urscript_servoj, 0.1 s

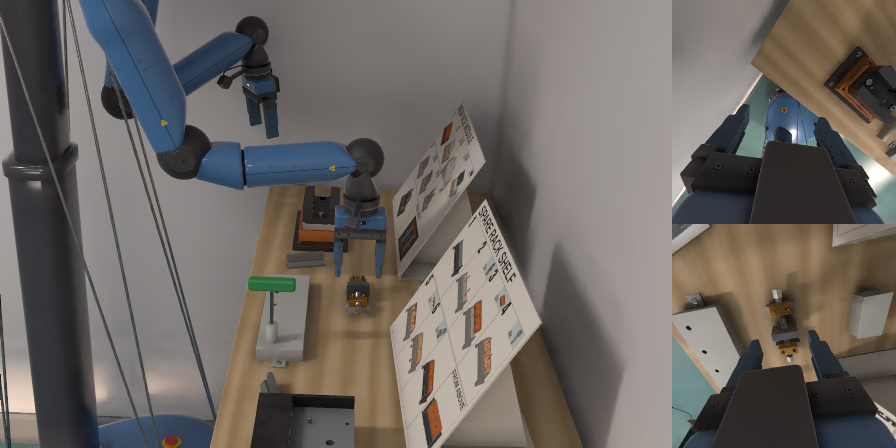R joints -7 15 80 0 -94 -84, 526 -159 933, 0 0 -100, 100 1 0, 66. L joints 29 -19 137 0 -111 -1, 294 334 1051, 11 6 -99, 47 -88 0, 94. Torso joints 845. Base. Camera 499 -1695 1700, -1 92 -40, 100 3 4
servoj([-0.1258, 0.2601, 1.3888, 0.0020, -1.6460, -1.4593]) # right
rq_move(76) # right
servoj([0.5042, -0.3255, 2.3934, 0.0011, -1.9388, -0.0141]) # left
rq_move(0) # left
set_torso([0.845])
set_base([0.000, 0.000, 0.0000])

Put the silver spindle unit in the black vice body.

servoj([-0.1259, 0.2652, 1.3321, 0.0020, -1.5940, -1.4523]) # right
set_base([0.000, 0.000, -0.0002])
